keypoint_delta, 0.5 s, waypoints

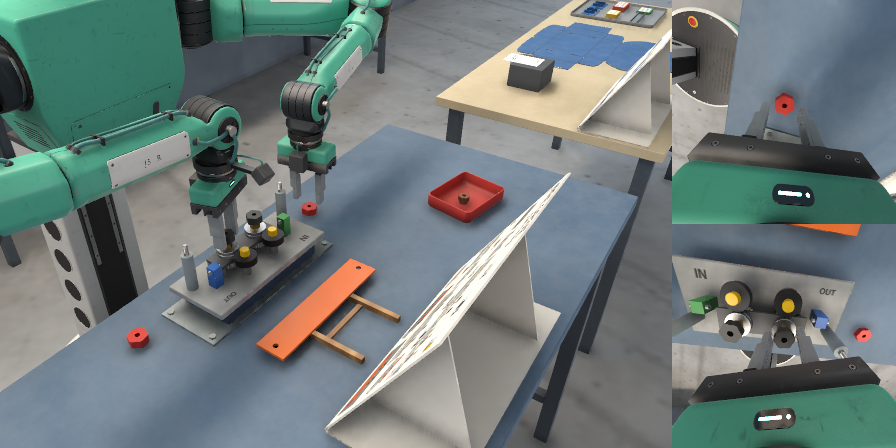R -192 599 825, 0 100 0, -30 0 -95, 35. L -62 666 1057, 0 100 0, 90 -1 -43, 42. Base. Camera 713, 0 57 82, 100 1 0

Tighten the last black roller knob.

R500499500473501502527500498 L500500501500500500500501500 B500500500
